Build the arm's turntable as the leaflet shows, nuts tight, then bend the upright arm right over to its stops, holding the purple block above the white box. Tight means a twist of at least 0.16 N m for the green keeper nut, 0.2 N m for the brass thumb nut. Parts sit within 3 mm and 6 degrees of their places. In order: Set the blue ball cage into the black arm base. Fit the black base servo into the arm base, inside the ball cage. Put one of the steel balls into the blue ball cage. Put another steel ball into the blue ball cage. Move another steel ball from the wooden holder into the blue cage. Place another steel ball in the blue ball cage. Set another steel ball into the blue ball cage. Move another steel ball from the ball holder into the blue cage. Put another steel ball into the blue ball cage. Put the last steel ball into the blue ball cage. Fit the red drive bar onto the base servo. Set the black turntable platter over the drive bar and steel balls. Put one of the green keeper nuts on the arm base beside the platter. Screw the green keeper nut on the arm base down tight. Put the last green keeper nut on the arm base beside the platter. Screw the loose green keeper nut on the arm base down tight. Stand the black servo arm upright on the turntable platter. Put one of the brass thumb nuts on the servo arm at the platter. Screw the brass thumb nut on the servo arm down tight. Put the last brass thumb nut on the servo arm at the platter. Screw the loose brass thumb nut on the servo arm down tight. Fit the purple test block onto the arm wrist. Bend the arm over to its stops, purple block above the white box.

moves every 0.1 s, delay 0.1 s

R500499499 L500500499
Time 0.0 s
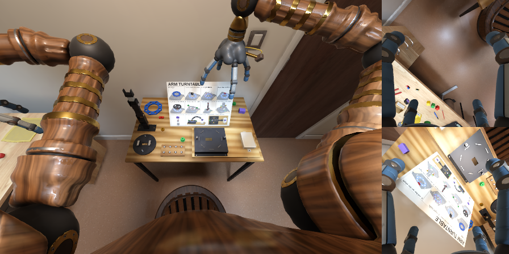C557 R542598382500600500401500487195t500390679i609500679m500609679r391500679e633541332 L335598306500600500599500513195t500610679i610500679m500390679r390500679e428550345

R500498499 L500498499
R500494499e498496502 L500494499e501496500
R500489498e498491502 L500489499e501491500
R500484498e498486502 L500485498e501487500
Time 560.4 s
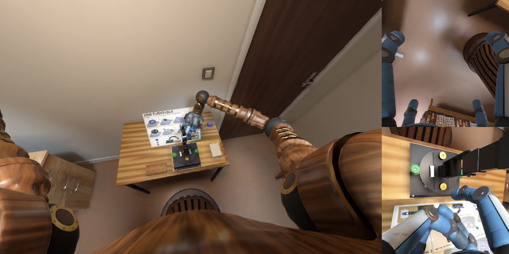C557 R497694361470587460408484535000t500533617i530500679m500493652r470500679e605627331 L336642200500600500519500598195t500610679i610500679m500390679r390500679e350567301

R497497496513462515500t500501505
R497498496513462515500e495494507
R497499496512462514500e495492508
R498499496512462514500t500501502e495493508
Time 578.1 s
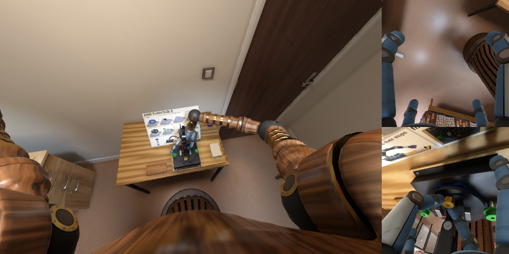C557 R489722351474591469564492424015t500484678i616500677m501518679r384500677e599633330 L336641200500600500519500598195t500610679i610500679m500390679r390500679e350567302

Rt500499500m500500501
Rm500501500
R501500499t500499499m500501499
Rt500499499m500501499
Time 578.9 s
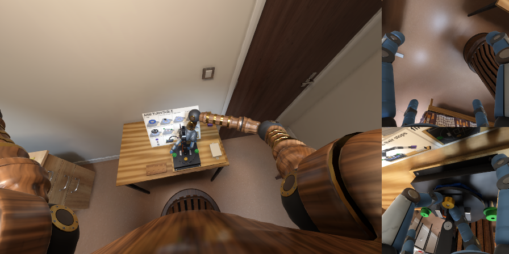C557 R489722351474591469564492423029t500476678i627500671m502524678r373500671e599633329 L336641200500600500519500598195t500610679i610500679m500390679r390500679e351567301

Ri516500489m497505501r484500489
Ri511500491r489500491
Ri507500494m497504502
Ri505500496m496503502r495500496
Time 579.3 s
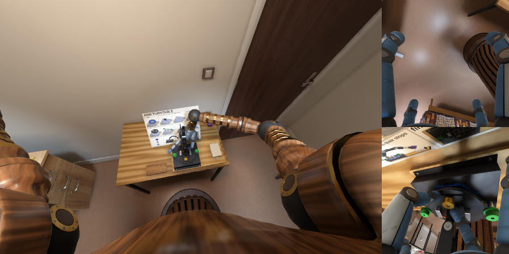C557 R489722351474591469564492423032t500475679i641500662m501526678r359500662e599633329 L336641200500600500519500598195t500610679i610500679m500390679r390500679e350567301

Rr497500497
Rm496503502
Rr495500496
Rr495500496
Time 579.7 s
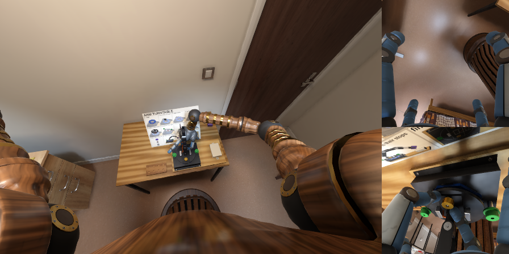C557 R489722352474592469564492423032t500474679i644500660m500526678r360500663e599633329 L336641200500600500519500598195t500610679i610500679m500390679r390500679e350567301

Rm496503502
R501500499500497500500r496500497
R502500500500489500500
R502500500500483500500
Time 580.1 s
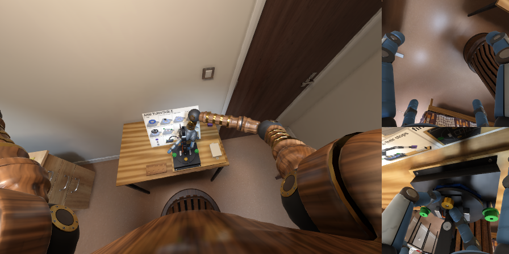C557 R489722352477592467570492429033t500474679i644500660m498527679r355500658e597632331 L336641200500600500519500598195t500610679i610500679m500390679r390500679e350567302

R502500501500482500500m499502501
R502500500500485501500m501500500
R502499500500492501500m503498499
hold
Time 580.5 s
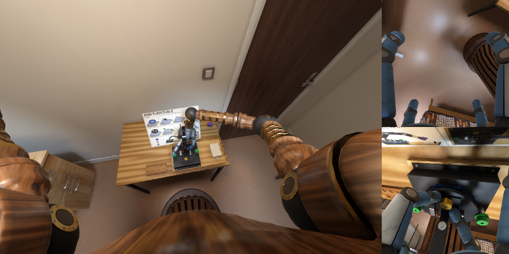C557 R490722352483591463583492445034t500474679i644500660m498528680r355500659e594630335 L336642200500600500519500598195t500610679i610500679m500390679r390500679e351567301

Rm502498499
hold
Rt500505500m500494499
Rm500494500
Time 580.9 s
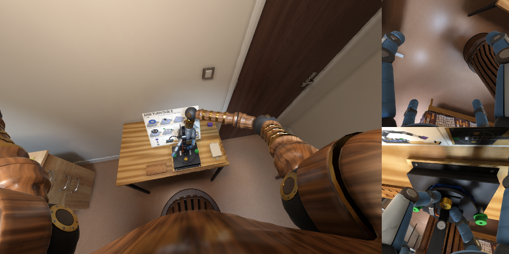C557 R490722352483591463583492445030t500476679i644500660m500525679r355500659e593629335 L336641200500600500519500598195t500610679i610500679m500390679r390500679e350567302

Rt500505500m500495500
Rt500505500m500495500
Rt500505500m500500499
Rt500501500m500497499
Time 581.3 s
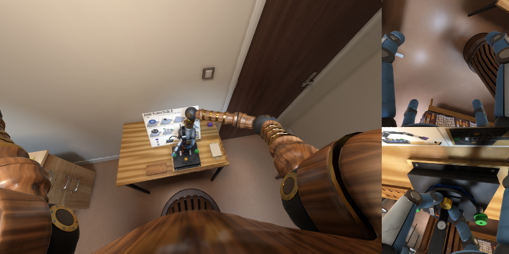C557 R490722352483591463583493445022t500480680i644500660m500522680r355500659e593629335 L336641200500600500519500598195t500610679i610500679m500390679r390500679e351567301

Rt500509494i500500499m500484491r501500501
Rt500518488i497500502m500470482r504500504
Rt500526482i494500505m500461472r508500507
Rt500525484i494500505r509500507
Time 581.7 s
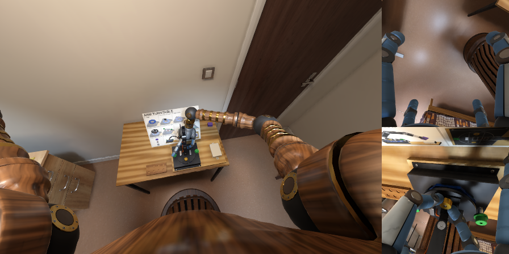C557 R490722352483591463583493445018t500482678i637500665m500520679r359500662e593629335 L336641200500600500519500598195t500610679i610500679m500390679r390500679e351567301

Rt500524484i495500504m500463473r508500506
Ri496500503r508500506
Ri496500503r508500505
hold
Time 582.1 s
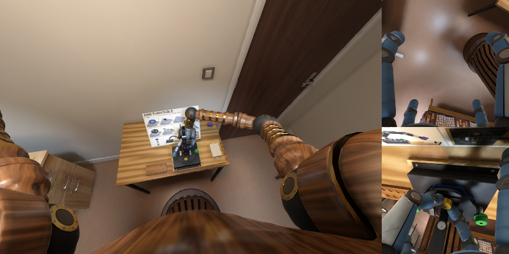C557 R490722352483591463583493445018t500482678i631500669m500519678r369500670e593629335 L336641200500600500519500598195t500610679i610500679m500390679r390500679e351567301

hold
R501499499500504499500i499500501r506500503
R501499498500509499500r507500504
R501499498500513500500
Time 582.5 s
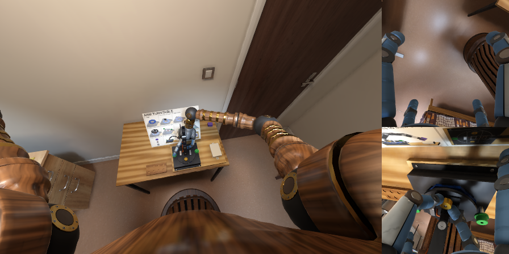C557 R490722352482591464580492441017t500482678i629500671m501519678r375500673e594630335 L336641200500600500519500598195t500610679i610500679m500390679r390500679e351567301

R501499499500515500500m497463474r505500502
R501500499500516500500e510505491
R501500499500514500500
R500499499500508500500i501500499m494464474r503500501
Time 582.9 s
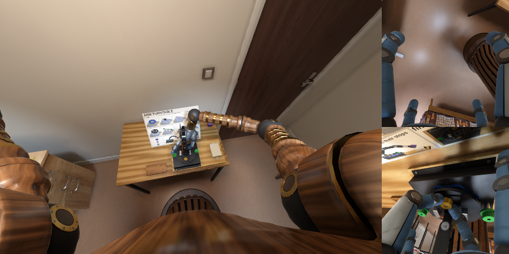C557 R490722352475592468565492425017t500482678i628500672m503519678r382500676e598632331 L336641200500600500519500598195t500610679i610500679m500390679r390500679e350567302

hold
hold
hold
hold
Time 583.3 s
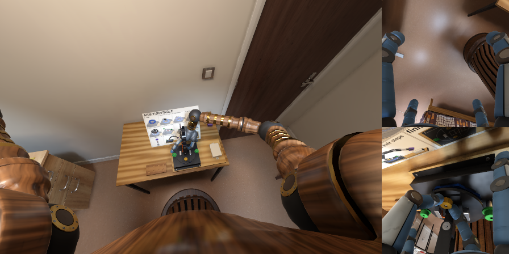C557 R490722352474592469562491422017t500482678i624500674m504519678r384500677e600633329 L336642200500600500519500598195t500610679i610500679m500390679r390500679e350567302

Rt500516491i503500498m496475485
Rt500504498i501500499m499494497
Rt500499500i501500500m500501500
Rt500499500m500501500
Rt500499499m499501499
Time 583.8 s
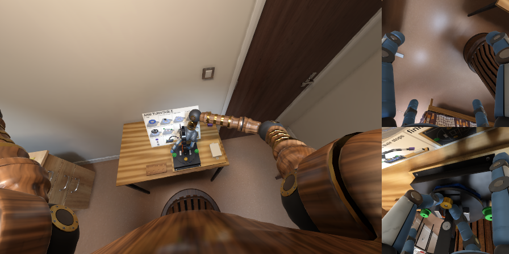C557 R490722352474592469562492422021t500480679i622500675m504521679r384500677e600633329 L336641200500600500519500598195t500610679i610500679m500390679r390500679e350567302

Rt500498499m499502499
Rt500496500i502500499m499503500r496500498
Rt500497500m499503500
Ri502500499
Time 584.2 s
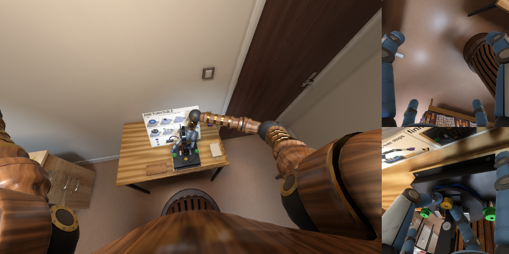C557 R490722352474592469562492422027t500477678i626500673m503524678r383500676e600633329 L336641200500600500519500598195t500610679i610500679m500390679r390500679e351567302

Rt500499500i510500493m498501500r487500493
Rt500498501i512500491r480500488
Ri509500494m498501501r480500488
Ri513500490r486500490
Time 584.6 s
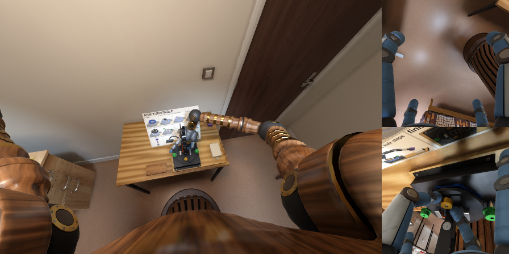C557 R490722352474592469562492422030t500475678i633500669m502525678r366500667e600633329 L336641200500600500519500598195t500610679i610500679m500390679r390500679e351567302

R501500500500499501500r492500493
R501500500500495500500i507500494m499500500r495500496
R501499500500489500500i504500496
R501499500500484500500
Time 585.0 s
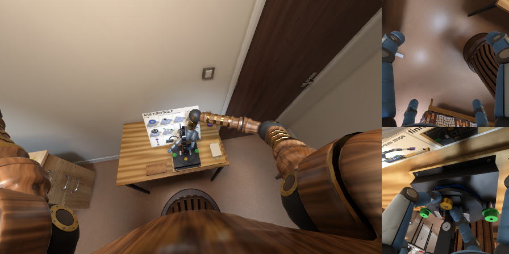C557 R490722352475591468566492426032t500475679i644500660m500526679r355500658e598632331 L336641200500600500519500598195t500610679i610500679m500390679r390500679e350567302

R501499500500482501500
R501499499500484501500
R501499500500489500500
R501499499500495500500
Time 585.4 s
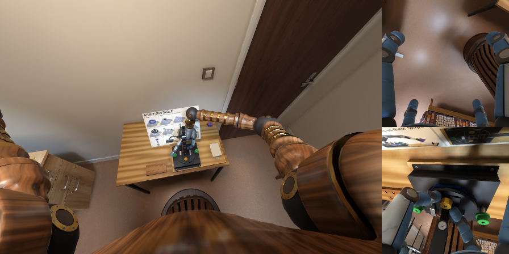C557 R490722352483591463582492444032t500475679i645500658m500526679r354500658e593629335 L336642200500600500519500598195t500610679i610500679m500390679r390500679e351567301

hold
hold
hold
Rt500504500m500496500
Rt500505500m500495500
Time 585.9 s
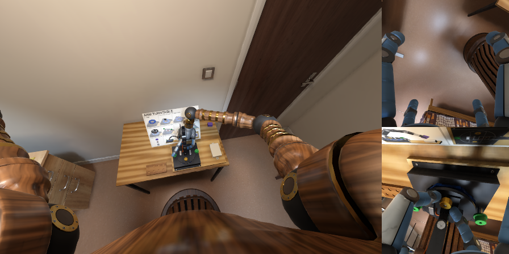C557 R490722352484591462584492446032t500475679i645500658m500526679r354500658e593629336 L336641200500600500519500598195t500610679i610500679m500390679r390500679e350567302

Rt500505500m500495500
Rt500505500m500494500
Rt500505500m500494500
Rt500502499m500496498
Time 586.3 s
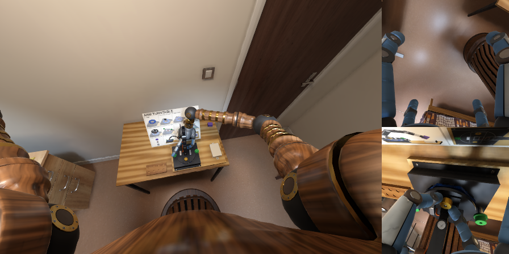C557 R490722352484591462584493446022t500480680i645500658m500521680r354500658e593629336 L336642200500600500519500598195t500610679i610500679m500390679r390500679e351567301

Rt500512493i496500503m500481489r502500502
Rt500521486i493500506m500469478r506500505
Rt500526482i492500506m500463472r509500508
Rt500525483i492500506r508500507
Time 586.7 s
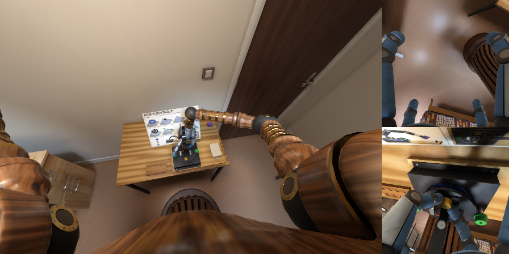C557 R490722352484591462584493446018t500482678i641500662m500519679r358500661e593629335 L336641200500600500519500598195t500610679i610500679m500390679r390500679e351567301

Rt500525484i492500506m500463473r508500506
Ri492500505r507500505
Ri492500505r505500504
R502499499500501500500i492500505
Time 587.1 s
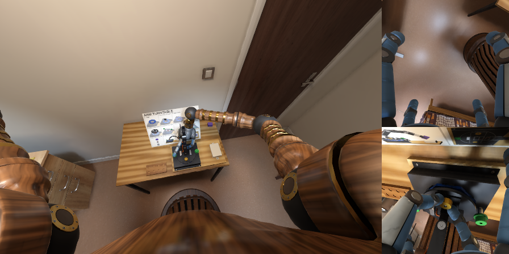C557 R490722352484591462584493446017t500482678i632500668m500519679r369500670e593629335 L336641200500600500519500598195t500610679i610500679m500390679r390500679e351567301

R502499499500505499500i492500504
R502499499500511499500i492500504
R502500499500516500500i493500504r501500500
R502499499500518500500e514507488
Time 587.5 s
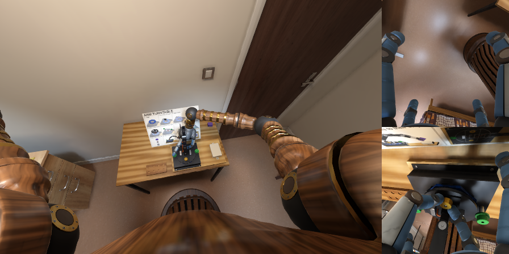C557 R490722352481591464579492439017t500482678i622500673m501519679r370500671e595630334 L336641200500600500519500598195t500610679i610500679m500390679r390500679e351567301

R502499498500519500500i495500503r503500501
R502500499500516500500m495464474r506500503
Rm493464475r507500504
R501500500500502500500m491465475r507500504
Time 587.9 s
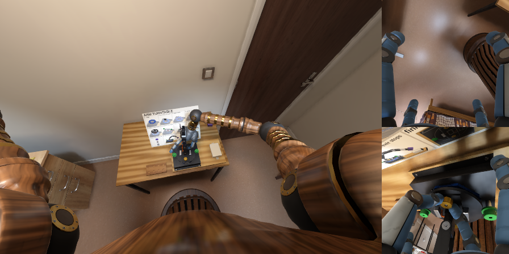C557 R490722352472591470560492420017t500482678i617500677m506518678r374500672e601634328 L336641200500600500519500598195t500610679i610500679m500390679r390500679e350567302

hold
hold
Rt500519488m493472482
Rt500507496i499500500m497490495r499500500
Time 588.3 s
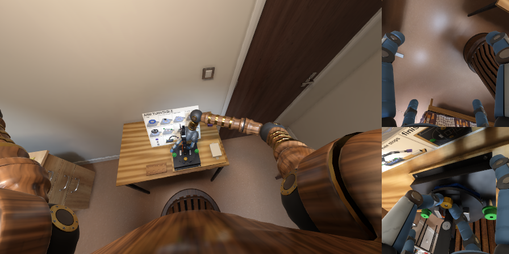C557 R490722352472591470559492419017t500482678i617499677m505518678r381500676e601634328 L336641201500600500519500598195t500610679i610500679m500390679r390500679e351567302

Rt500499500i501500500m501500500
Rt500499500i501500500m500501500
Rt500498500m500501500
Rt500498499i499500500m500501499
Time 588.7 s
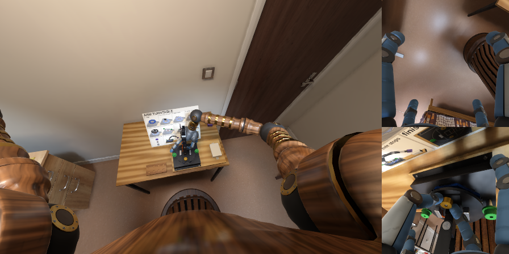C557 R490722352472591471559492419021t500480679i618499676m506521679r380500676e601634328 L336641201500600500519500598195t500610679i610500679m500390679r390500679e351567302

Rt500496500i504500498m499504500r496500497
Rt500496500i516501491m497505500r485500490
Ri519501489m495504501r482500488
Ri516501489r484500489
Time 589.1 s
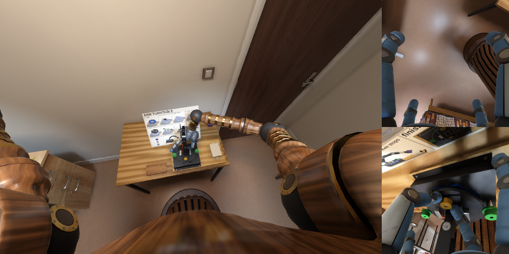C557 R490722352472591471558492419030t500476678i627499672m503525678r371500670e601634327 L336641200500600500519500598195t500610679i610500679m500390679r390500679e350567302

Ri514500490r488500491
Ri510500492m499500500r492500493
Ri507500494
hold
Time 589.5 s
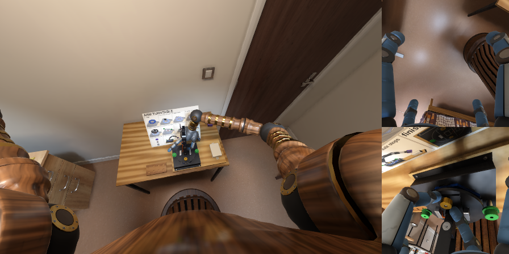C557 R490722352472591471558492419031t500475678i643500660m500526679r356500660e601634327 L336641200500600500519500598195t500610679i610500679m500390679r390500679e350567302

Rr498500499
R501498499i501500499
R504493501
R509487505
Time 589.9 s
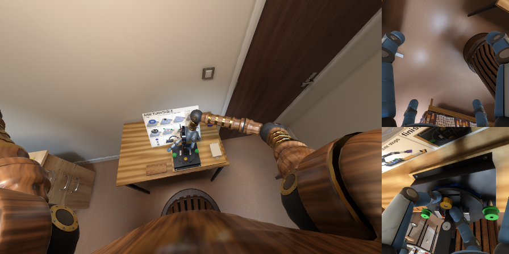C557 R491721352472591471558492419031t500475678i645500658m500526679r354500657e602634327 L336641200500600500519500598195t500610679i610500679m500390679r390500679e350567302

R515479509
R519473511
R518475510t500499500e514485504
R514480507e510488504
